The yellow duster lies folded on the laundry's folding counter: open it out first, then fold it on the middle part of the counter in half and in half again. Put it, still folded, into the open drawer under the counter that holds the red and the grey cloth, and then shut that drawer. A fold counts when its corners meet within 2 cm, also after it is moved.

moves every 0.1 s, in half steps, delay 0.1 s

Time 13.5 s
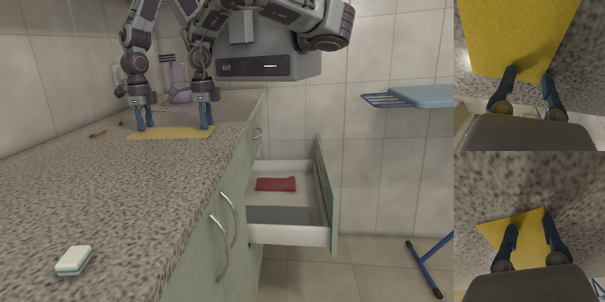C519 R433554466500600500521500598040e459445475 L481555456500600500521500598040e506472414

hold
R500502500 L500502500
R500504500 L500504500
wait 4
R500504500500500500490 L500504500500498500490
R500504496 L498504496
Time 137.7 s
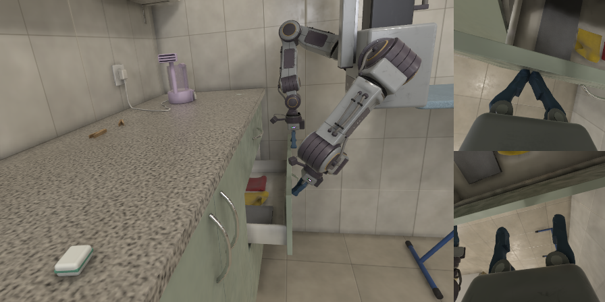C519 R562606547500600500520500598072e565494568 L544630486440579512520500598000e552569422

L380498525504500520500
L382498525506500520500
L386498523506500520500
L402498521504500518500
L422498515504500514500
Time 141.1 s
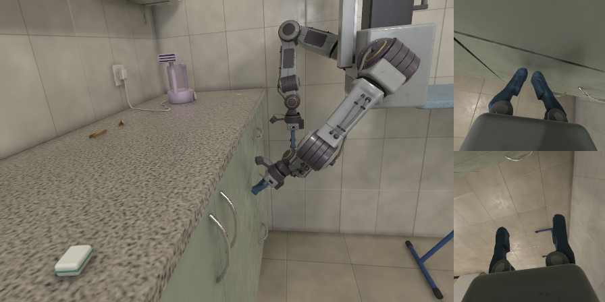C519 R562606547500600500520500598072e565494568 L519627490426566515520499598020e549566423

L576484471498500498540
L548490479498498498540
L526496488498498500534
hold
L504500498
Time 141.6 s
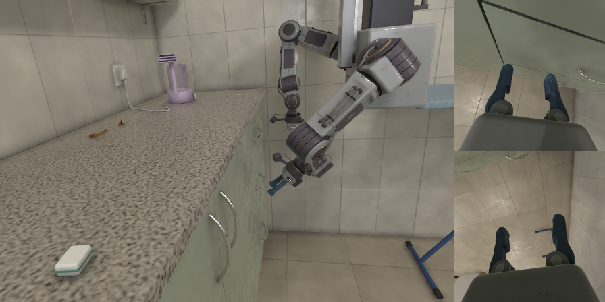C519 R562606547500600500520500598072e565494568 L529625486426566515520500598065e545562426

hold
hold
hold
hold
hold
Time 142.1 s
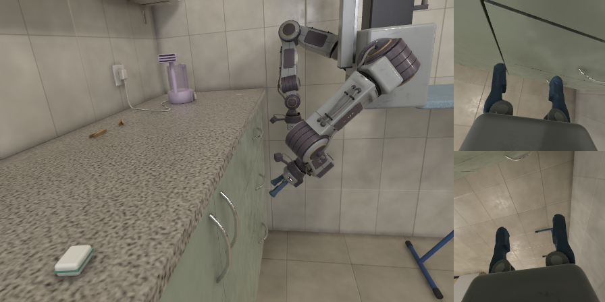C519 R562606547500600500520500598072e565494568 L529625486426566515520500598072e545562426

hold
hold
hold
hold
hold
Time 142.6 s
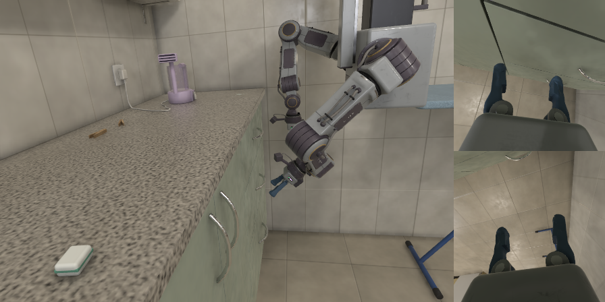C519 R562606547500600500520500598072e565494568 L529625486426566515520500598072e545562426

done
